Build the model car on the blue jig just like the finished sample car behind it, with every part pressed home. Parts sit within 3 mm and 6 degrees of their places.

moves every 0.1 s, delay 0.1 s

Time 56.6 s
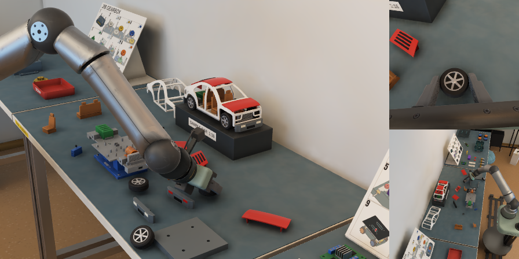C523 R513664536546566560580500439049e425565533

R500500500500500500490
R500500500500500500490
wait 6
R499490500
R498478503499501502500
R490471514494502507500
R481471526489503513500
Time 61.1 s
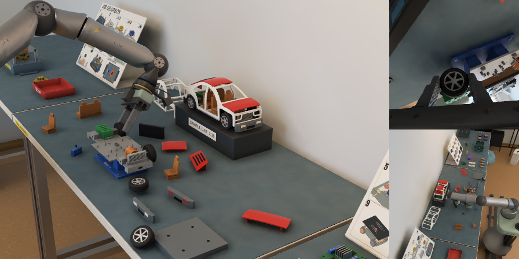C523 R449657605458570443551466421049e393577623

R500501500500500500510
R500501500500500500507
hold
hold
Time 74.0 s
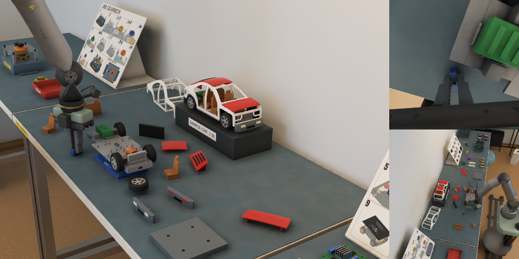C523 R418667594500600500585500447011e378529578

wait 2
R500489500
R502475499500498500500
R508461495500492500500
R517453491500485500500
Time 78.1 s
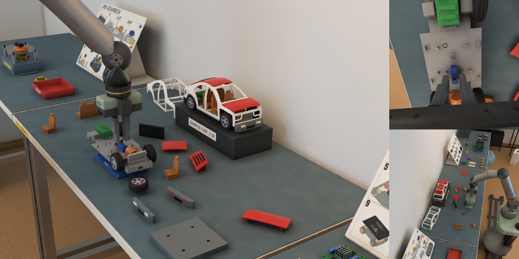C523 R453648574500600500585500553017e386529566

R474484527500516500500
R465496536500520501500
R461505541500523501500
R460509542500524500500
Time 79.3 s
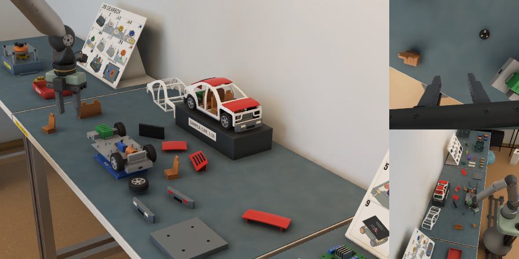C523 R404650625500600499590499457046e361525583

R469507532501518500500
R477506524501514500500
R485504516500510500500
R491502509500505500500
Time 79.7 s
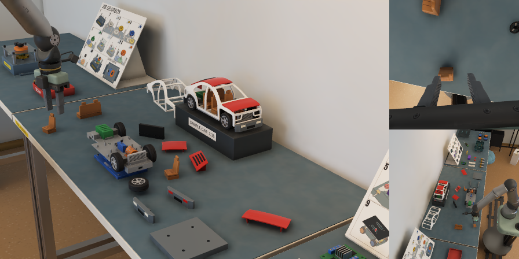C523 R392653638500600500576500435046e357527589

R496501504
hold
hold
hold
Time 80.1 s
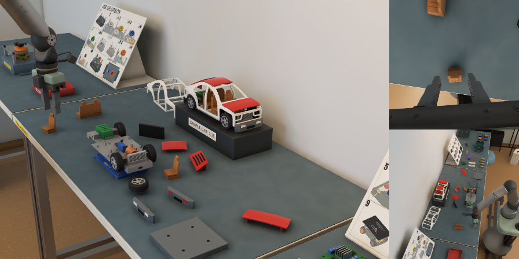C523 R390654640500600500574500433046e357527590

R501507500
R501515500
R500517500
R500515500
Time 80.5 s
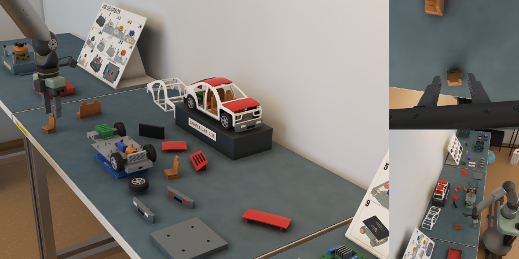C523 R391658640500600500574500433046e358529592

R500514500
R500513500
R500512500
R500511500
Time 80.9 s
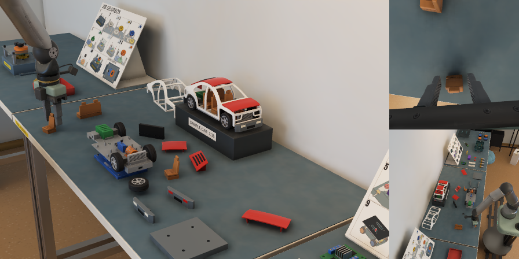C523 R390664640500600500574500433046e360531596

R500508500
R500505500
hold
R500501500
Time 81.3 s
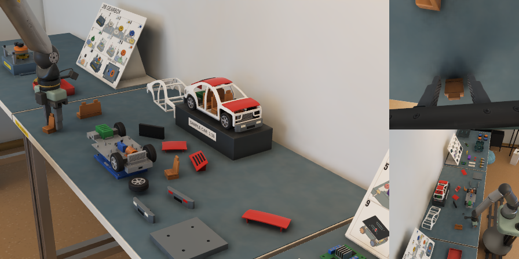C523 R391667640500600500574500433046e361533599

R500500500500500500460
R500500500500500500460
R500500500500500500463
hold
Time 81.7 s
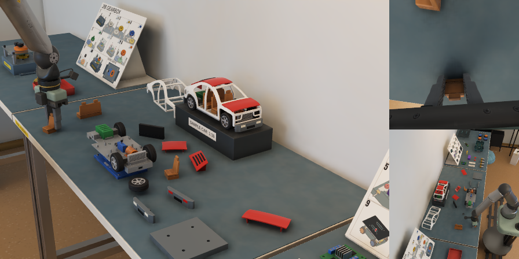C523 R391667640500600500574500433031e361533599

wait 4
R500490500
R501478499
R507466493500496500500
R516461486500491500500
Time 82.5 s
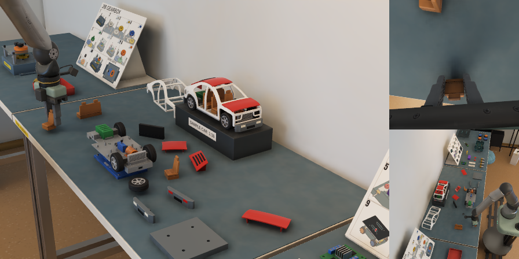C523 R391661639500600500575500434031e359529592

R527466476500484500500
R537476469500479500500
R542486464499476500500
R543491462499475500500
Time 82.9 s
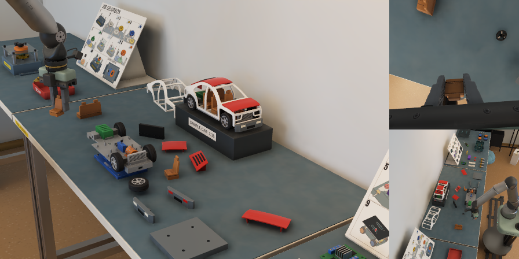C523 R402648630500600501588500452031e361525581

R544493462500474500500e512499488
R544493462500474500500
R543493463499474499500
R544493461499474499500
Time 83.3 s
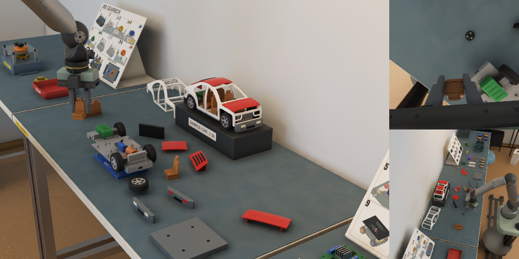C523 R421644613500600501599500489031e367524575

R544493462500475500500
R543494463500475500500
R542496464500475499500
R538501466500477499500
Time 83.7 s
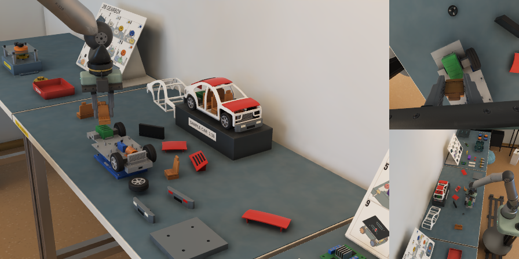C523 R443641594500600500595500533031e378526569

R530509474500482500500
R519517484499488500500
R509518492
R503514498500499499500
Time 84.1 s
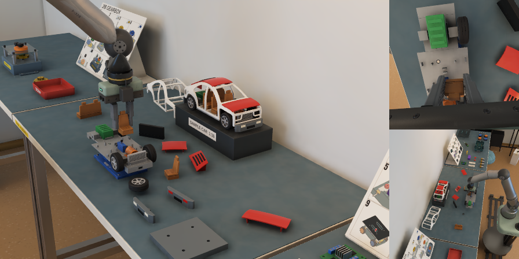C523 R454645584499600500585501553031e386529568

R500508500
hold
hold
hold
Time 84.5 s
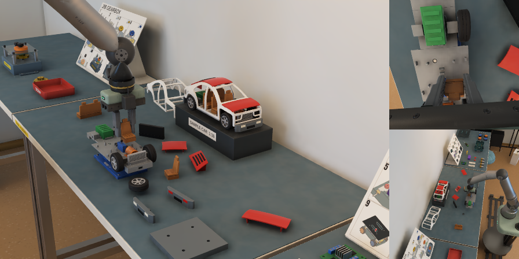C523 R455649584500600500584500554031e388531569

R500504500
R500508500
R500510500
R500509500
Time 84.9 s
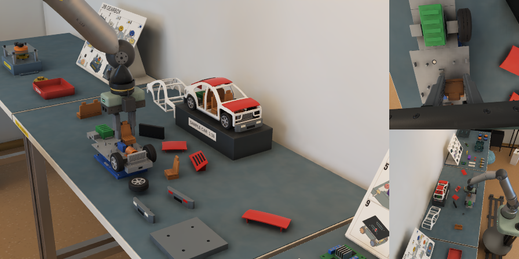C523 R455651584500600500584500554031e389531569

R500508500
R500507500
R500504500
hold
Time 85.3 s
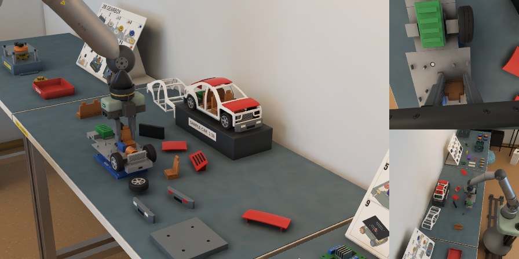C523 R455654584500600500584500554031e391533570

R500501500
R500500500
hold
hold
R500500500500500500510
R500500500500500500507
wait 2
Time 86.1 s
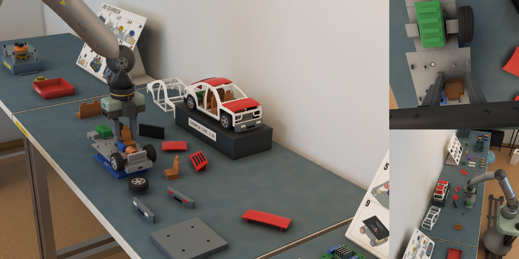C523 R455654584500600500584500554038e391533570

R500494500
R500485500
R500476500
R500471500
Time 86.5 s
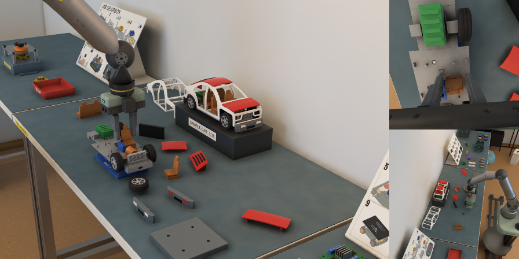C523 R455650584500600500584500554038e389531569

R502470499500503500500
R507470496500510500500
R513479492500519500506
R520492488500527500500e508505507
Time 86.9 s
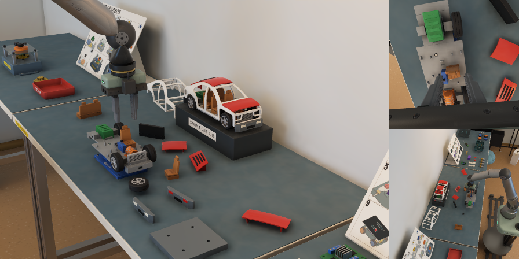C523 R457637582501600500590499545038e383528567

R524503486500533501500
R525509485500536501500
R526512483500537500500
R527512484500537499500
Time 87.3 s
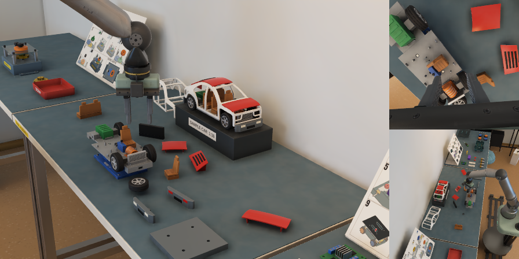C523 R467638576500600500600500495044e389532570

R526512485500537499500
R525512484500537500500
R526512484500537500500
R526512485500537500500
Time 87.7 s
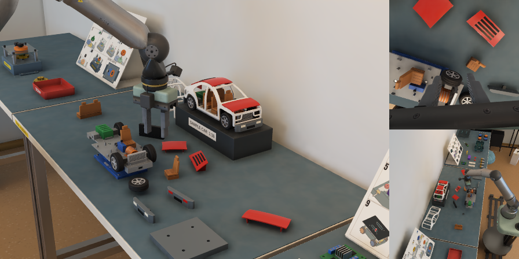C523 R481644568500600500576500435044e402541574

R523511486500534500500
R520509487500528499500e517518507
R515507491500521499500
R510505495500515500500
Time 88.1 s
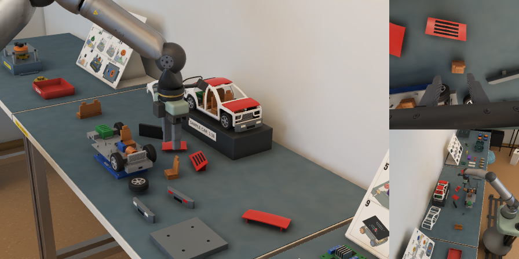C523 R489648563500600500544500410044e409548576

R506503496500509500500
hold
hold
R500500500
hold
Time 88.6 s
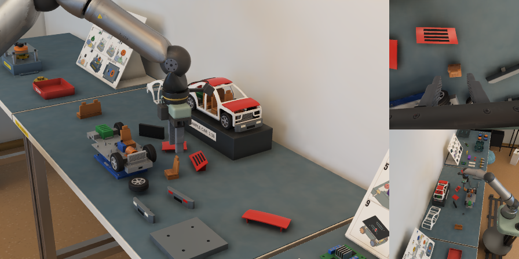C523 R491649562500600500534500406044e411551577

R500504500
R500511500
R500516500500499500500
R500516500
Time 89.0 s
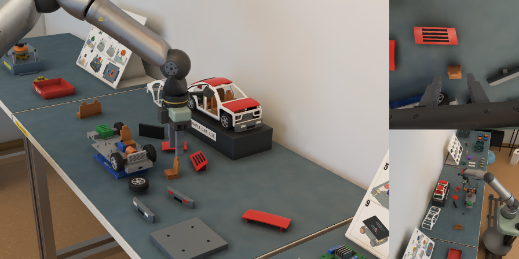C523 R491652562500600500534500406044e412551577

R500514500
R500514500
R500513500
R500512500
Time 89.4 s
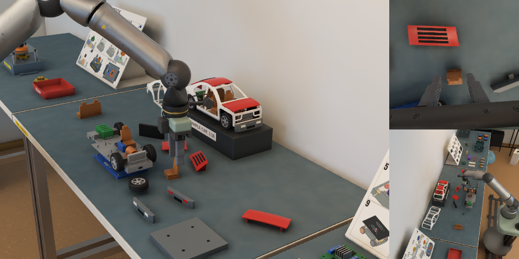C523 R491659562500600500535500406044e414554577

R500510500
R500507500
hold
R500501500
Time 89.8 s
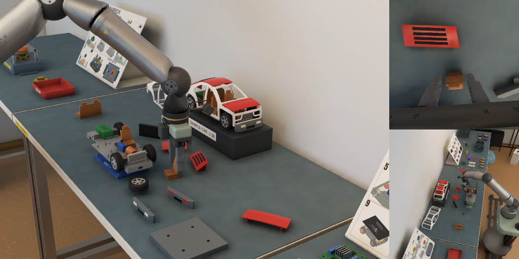C523 R491663562500600500535500406044e416556577

R500501500500500500460
R500501500500500500460
R500500500500500500468
hold
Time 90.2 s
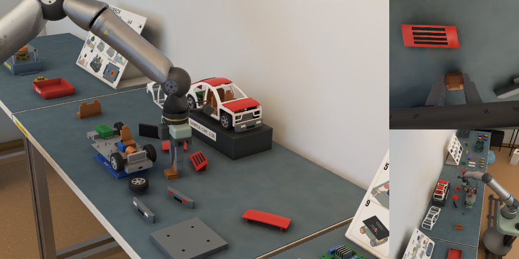C523 R491663562500600500535500406029e416556577

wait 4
R500490500
R500477500
R498462500500498500500
R495453501500494500500
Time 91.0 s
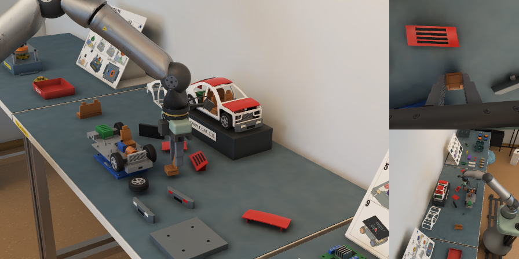C523 R491656562500600500535500406029e412552576

R487457504500486500500
R480469507500478500500e475476497
R473482509500470500500e474477497
R469491509500466500500
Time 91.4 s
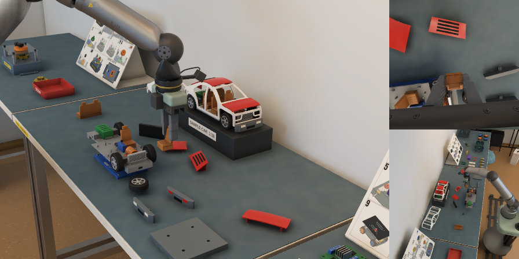C523 R484639564501600500558500419029e401541574

R468496510500464500500
R468498511499463500500
R468498510499463500500
R467497510500464500500
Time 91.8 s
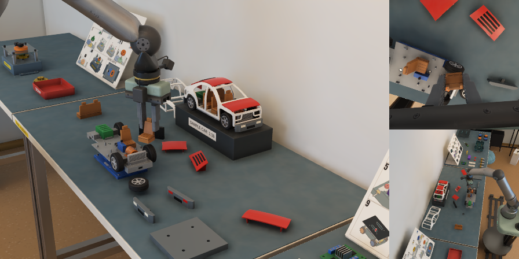C523 R472638568501600500590499456029e393534571

R467498510500464500500
R468498510499464500500
R469499510499465500500
R471502510500467500500
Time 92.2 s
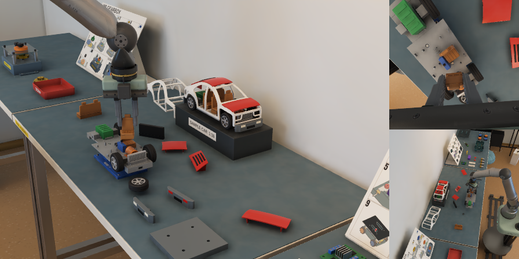C523 R457637572502600500599498511029e382527566

R476509508500473500500
R482515506500479500500
R490517503500488501500
R496515501
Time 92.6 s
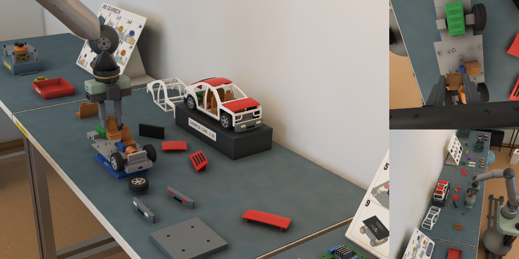C523 R446641576502600500585498553029e377525563

R500509500500500500500
R500502500
hold
hold
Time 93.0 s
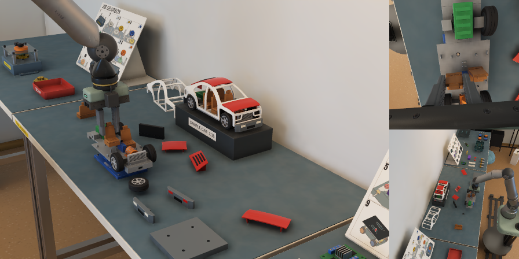C523 R445645576502600500584499554029e378525564

R500504500
R500508501499499499500
R500510501
R500509500
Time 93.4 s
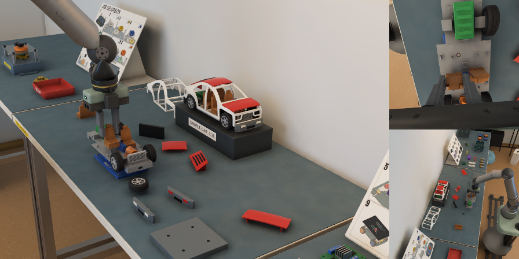C523 R445646576502600500584499554029e379526564

R500508499
R500507500
R500505500
hold
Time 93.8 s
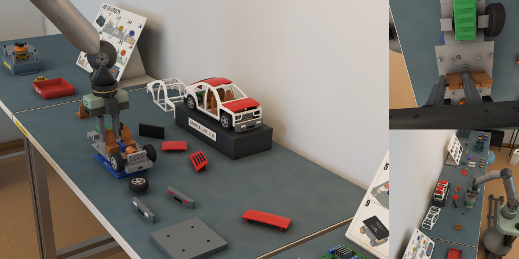C523 R445650576502600499584498555029e382527565

R500501500
R500500500
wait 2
R500500500500500500510
R500500500500500500506
hold
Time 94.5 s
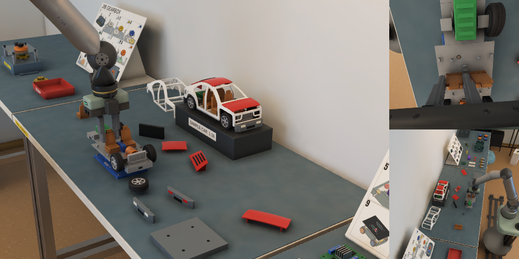C523 R445650576502600500584498555039e381527565

hold
R500495500
R500487500
R500479500
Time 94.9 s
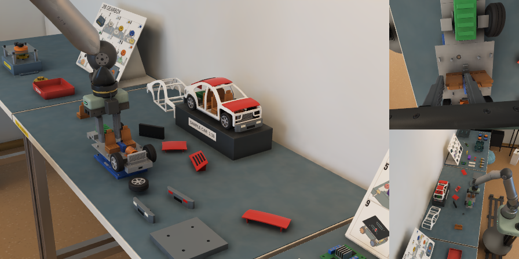C523 R445648576502600499584498555035e380526565

R500474501500501500500
R504475507502505499500
R510481518505511498500
R516490531509518498540
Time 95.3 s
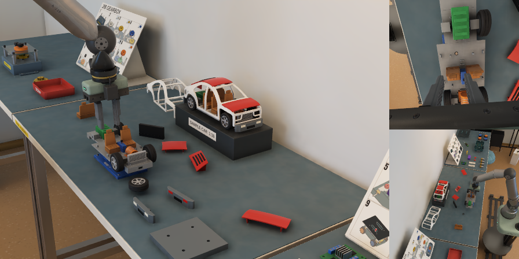C523 R446638579504600502587496550035e375524563

R522500544513525499540
R525507550516529499540e518510517
R526510552517530500524
R526511552518530502500
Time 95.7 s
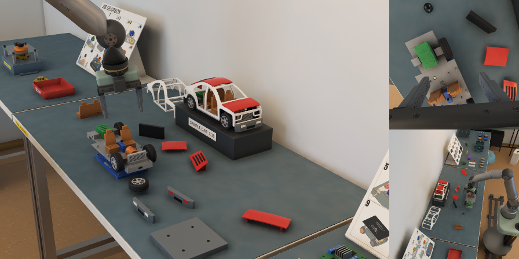C523 R456638598509598519599488511098e382528569

R526513550518529503500
R523516543516525504500
R517519533513519503500
R512519521509512502500
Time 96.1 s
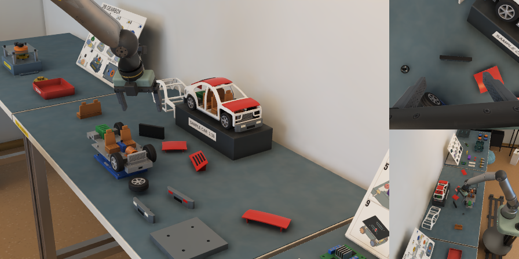C523 R465643617515592536596495473099e390533574

R505516511505506501500
R502511504
hold
R500501500500500500500
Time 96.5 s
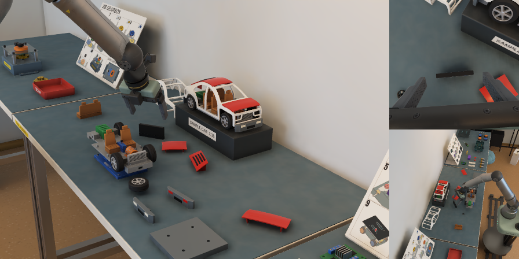C523 R469650623518589542592500461099e396537575

hold
hold
R501510502500499500500
R502519504
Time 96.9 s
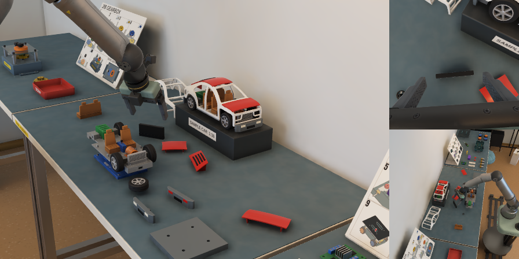C523 R469651623518589542592500461099e396537575

R503523505
R502521505
R501517504
R501513502
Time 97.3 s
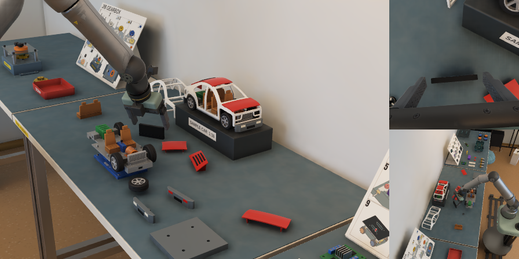C523 R470661625517589542592500462099e402542576

R500508501
R500505501
R500502501
hold
